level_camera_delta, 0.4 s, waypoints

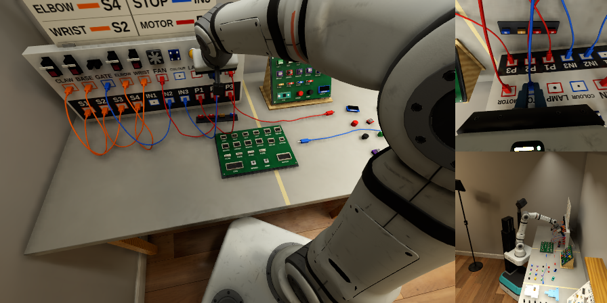R -42 342 524, -10 79 60, -98 1 -17, 11. Base. Head 21 56. Camera 498, 0 83 56, 100 0 0

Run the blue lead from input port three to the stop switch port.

R498500509501500500489 B500500500 E500500
